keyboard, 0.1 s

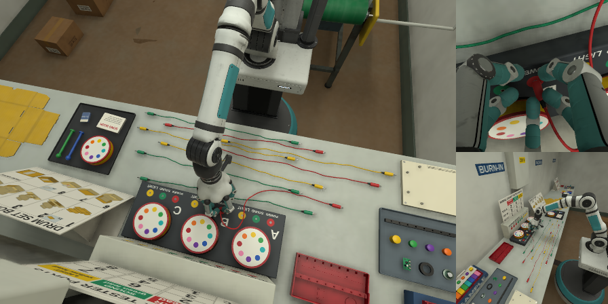R -71 757 138, 7 93 -35, 19 -36 -91, 29, tips 0 -28 145, 24 -8 146, 12 17 143, -10 16 143, -24 -8 146. Base. Camera 819, -5 92 39, 100 6 0

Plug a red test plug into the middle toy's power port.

> d1 r2 s3 i1 z9 middle 1 2 1 ring -1 1 1
